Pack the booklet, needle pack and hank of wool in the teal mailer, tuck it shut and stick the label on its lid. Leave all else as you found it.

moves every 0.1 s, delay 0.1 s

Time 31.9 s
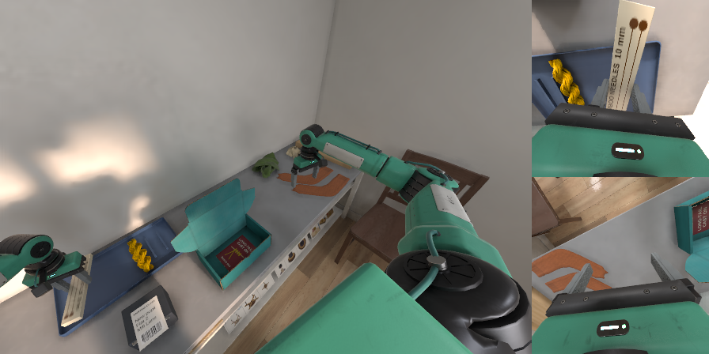C538 R541630410500600500415500447110e609583346 L351662314499600500412500452041e351587223

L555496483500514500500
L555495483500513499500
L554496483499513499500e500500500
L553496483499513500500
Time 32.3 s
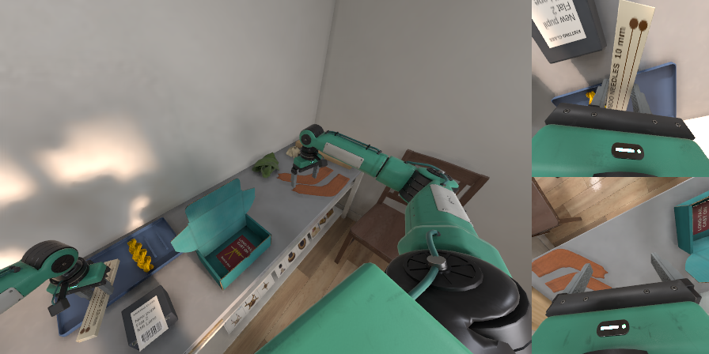C538 R541630410500600500415500447110e609583346 L375660307500600500404500472041e350588219

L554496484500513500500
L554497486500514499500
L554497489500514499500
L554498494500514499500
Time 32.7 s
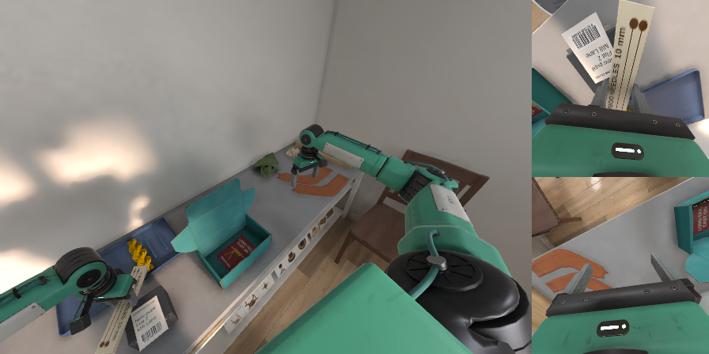C538 R541630410500600500415500447110e609583346 L399658301499600500400499492041e351589221

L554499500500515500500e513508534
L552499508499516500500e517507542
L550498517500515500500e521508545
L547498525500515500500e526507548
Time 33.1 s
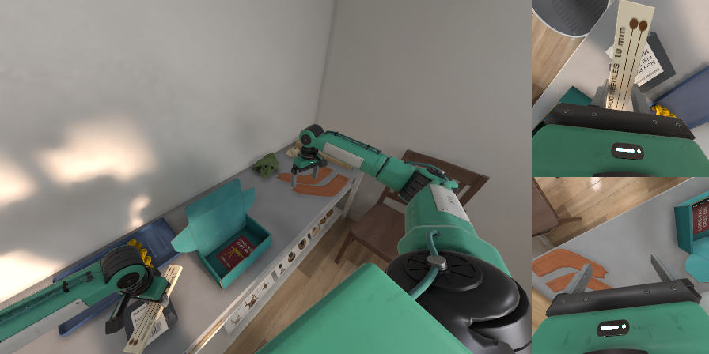C538 R541630410500600500415500447110e609583346 L423658304500600500401500516041e357593235

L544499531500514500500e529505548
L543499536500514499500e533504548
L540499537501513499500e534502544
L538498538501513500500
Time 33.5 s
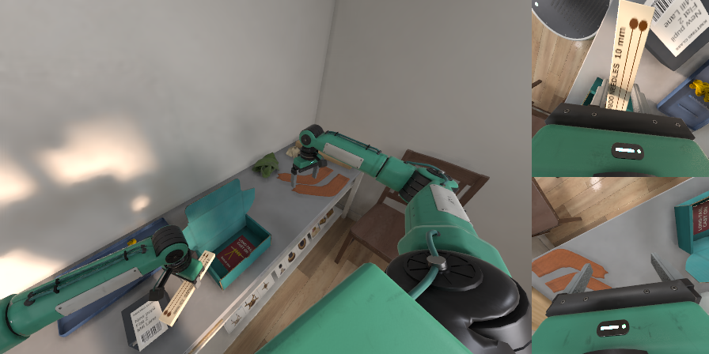C538 R541630410500600500415500447110e609583345 L442658318500600499407500537041e369596256

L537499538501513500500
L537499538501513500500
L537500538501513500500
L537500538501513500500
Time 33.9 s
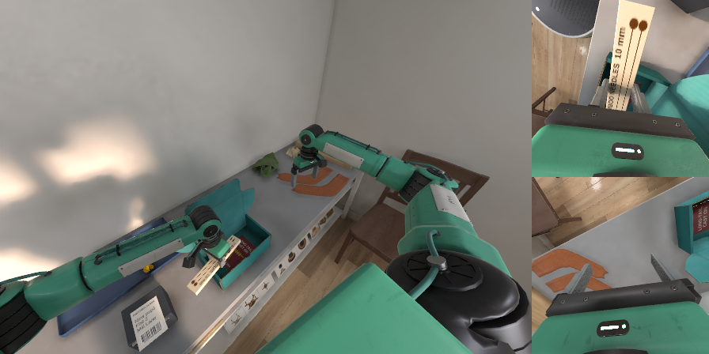C538 R541630409500600500415500447110e609583345 L459658336499600499416500555041e386595274

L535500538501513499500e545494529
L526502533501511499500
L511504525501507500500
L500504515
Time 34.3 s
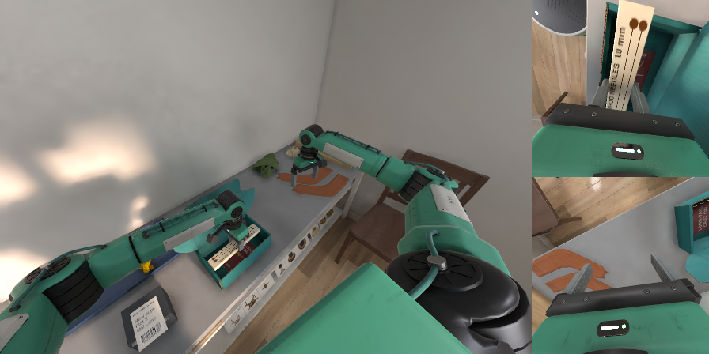C538 R541630409500600500415500447110e608583345 L472660351500600499428500569041e404594286

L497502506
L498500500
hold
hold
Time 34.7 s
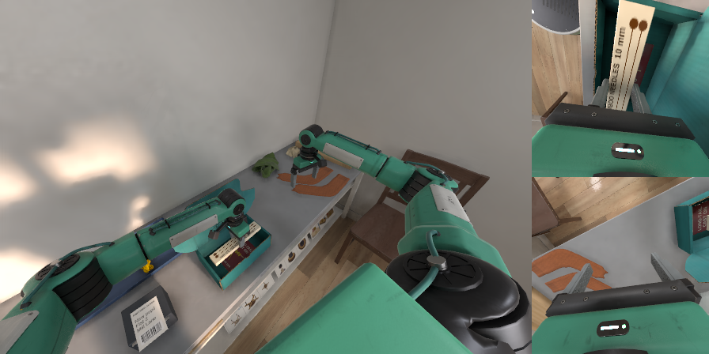C538 R541630409500600500415500447110e608583345 L472661355500600500428500570041e408594287

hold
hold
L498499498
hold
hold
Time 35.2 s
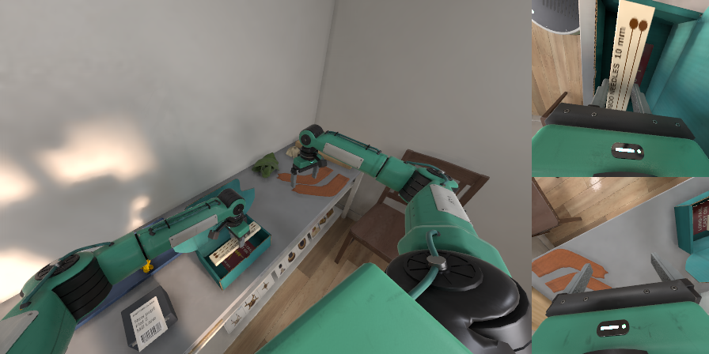C538 R541630409500600500415500447110e608583345 L471661355500600500428500570041e408594287

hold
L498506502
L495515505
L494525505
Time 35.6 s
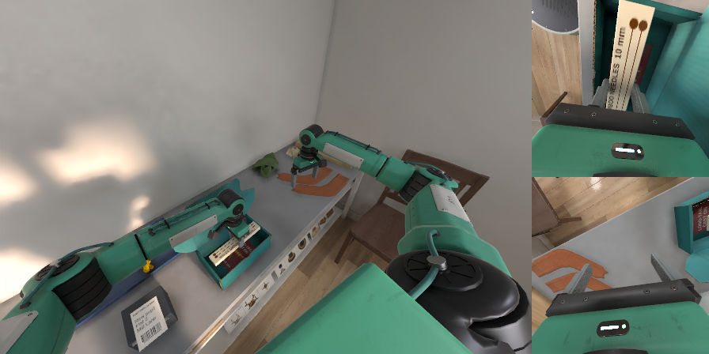C538 R541630409500600500415500447110e608583345 L471662355500600500428500570041e408594287

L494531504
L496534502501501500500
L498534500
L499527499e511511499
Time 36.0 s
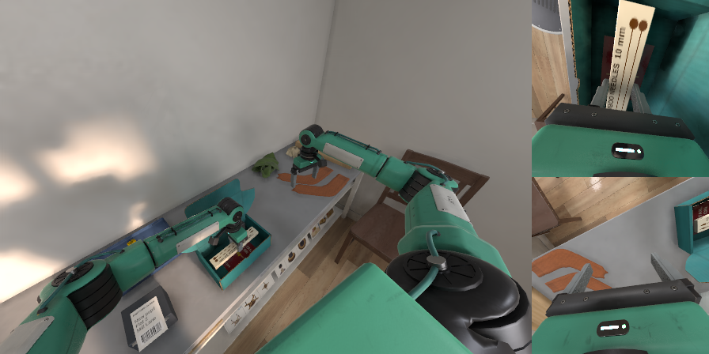C538 R541630409500600500415500447110e608583345 L469675357500600500429500570041e412601286

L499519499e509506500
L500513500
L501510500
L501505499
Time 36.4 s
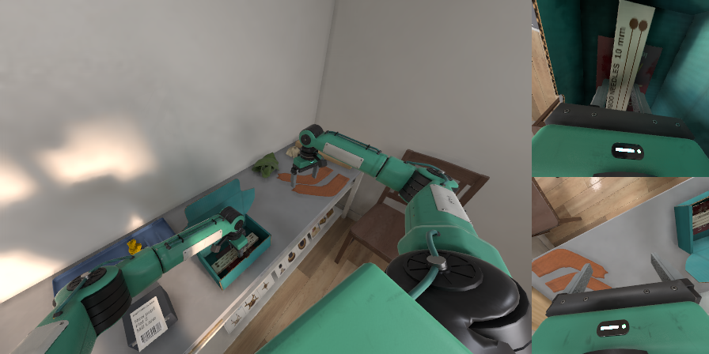C538 R541630409500600500415500447110e608583345 L469686358500600500429500570041e415604285

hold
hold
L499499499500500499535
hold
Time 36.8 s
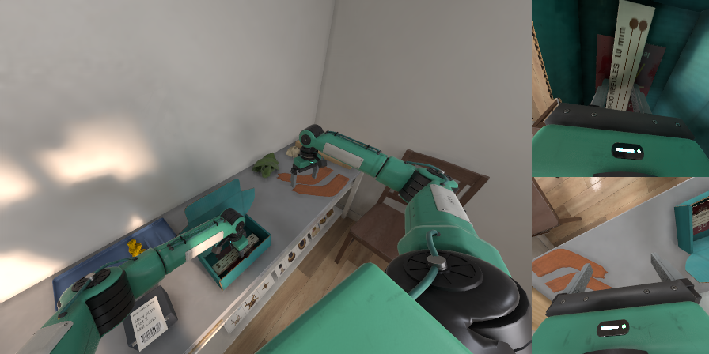C538 R541630409500600500415500447110e608583345 L469687358500600500429500570041e416605285

hold
hold
L500497498
L501488498
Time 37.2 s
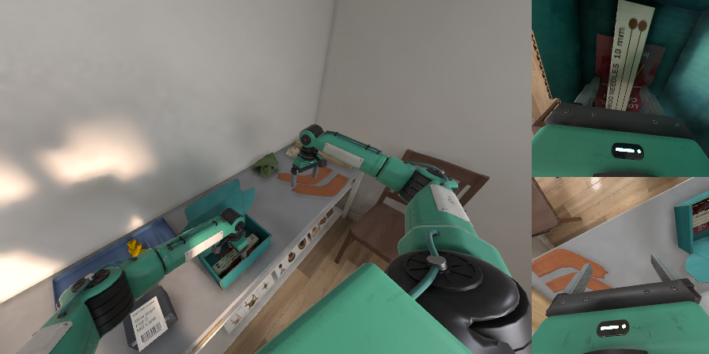C538 R541630409500600500415500447110e608583345 L469687358500600500429500570076e416605285

L501476497
L501462495
L500453493500498500500e484479505
L494451486500495500500
